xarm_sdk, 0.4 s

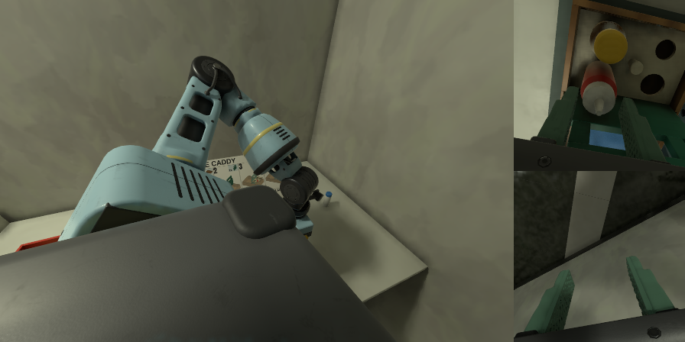R 271 -474 265, 8 -4 -100, 42 91 -1, 55. L 289 305 143, 0 -1 -100, -16 -99 0, 43. Base. Head 62 35. Camera 54 78 609, 39 72 -57, 88 -47 0
right.set_servo_cartesian([270.9, -474.4, 264.6, -179.6, 5.0, 155.2])
right.set_gripper_position(422)
left.set_servo_cartesian([289.3, 304.7, 143.0, 179.7, -0.2, -9.2])
left.set_gripper_position(330)
base.move(0.0, 0.0, 0.0)
head.move(61.9, 35.0)

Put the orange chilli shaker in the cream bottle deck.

right.set_servo_cartesian([270.6, -474.4, 264.6, -179.6, 5.1, 155.2])
left.set_servo_cartesian([288.0, 322.9, 215.4, 179.9, 0.1, -3.8])
left.set_gripper_position(368)
base.move(-0.1, -0.1, 0.0)
